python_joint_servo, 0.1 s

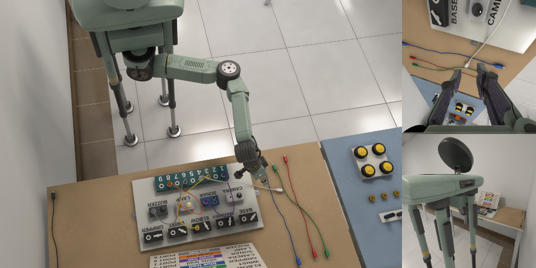R joints -72 93 80 84 112 92 70, 774 383 153, 20 38 -90, -96 -12 -27, 30. Torso joints 605. Base. Camera 1098 -32 1533, -38 15 -92, 24 97 6
arm.servo_j([-1.258, 1.629, 1.401, 1.464, 1.958, 1.610, 1.229])
arm.gripper.move(0.030)
torso.move(0.605)
base.move(0.000, 0.000, 0.000)

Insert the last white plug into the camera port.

arm.servo_j([-1.208, 1.655, 1.504, 1.354, 2.042, 1.520, 1.478])
